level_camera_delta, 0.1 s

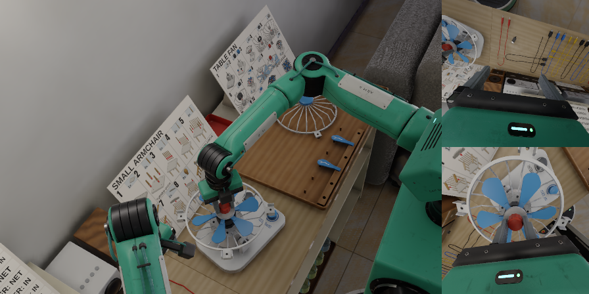R -105 1111 713, 0 100 0, 94 0 35, 33. L -223 893 420, 0 100 0, -48 0 -88, 110. Base. Camera 1322, -8 76 64, 99 10 0

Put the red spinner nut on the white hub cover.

R500502501500548500468 L500500500 B500500500
